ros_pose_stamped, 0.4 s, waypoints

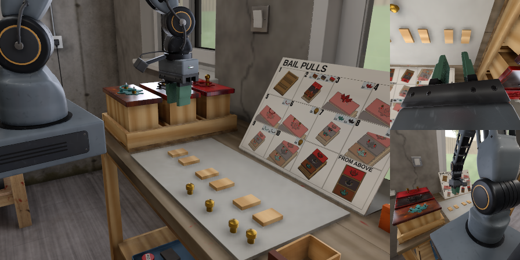R 381 -103 180, 0 1 -100, -10 100 1, 28. Base. Camera -81 -795 376, 56 76 -32, 80 -60 0
pose: {position: {x: 0.3806, y: -0.1027, z: 0.1797}, orientation: {x: -0.049, y: 0.999, z: 0.006, w: 0.002}}
gripper: {position: 0.0284}
base: {forward: 0.0000, left: 0.0000, turn_left: 0.000}

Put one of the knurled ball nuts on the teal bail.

pose: {position: {x: 0.3132, y: -0.2362, z: 0.1030}, orientation: {x: -0.102, y: 0.995, z: 0.001, w: -0.001}}
